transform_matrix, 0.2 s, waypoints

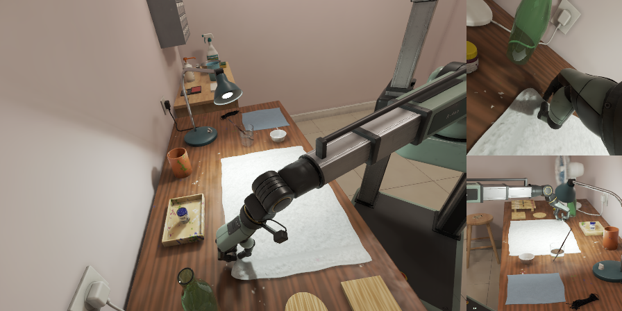R 716 -348 7, -1 0 -100, 74 -68 -1, 0, tips 18 36 105, 19 51 108, 6 44 68, -10 41 60. Camera 914 -93 567, -57 -58 -58, -63 77 -14
matrix: 0.676 0.737 -0.012 0.716 0.737 -0.676 0.000 -0.348 -0.008 -0.009 -1.000 0.007; gripper: 0.000; thumb: 0.018 0.036 0.105; index: 0.019 0.051 0.108; middle: 0.006 0.044 0.068; ring: -0.010 0.041 0.060

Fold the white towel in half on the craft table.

matrix: 0.690 0.721 -0.054 0.699 0.721 -0.692 -0.025 -0.330 -0.055 -0.022 -0.998 0.054; thumb: 0.020 0.051 0.097; index: 0.022 0.036 0.097; middle: 0.006 0.044 0.065; ring: -0.010 0.041 0.058
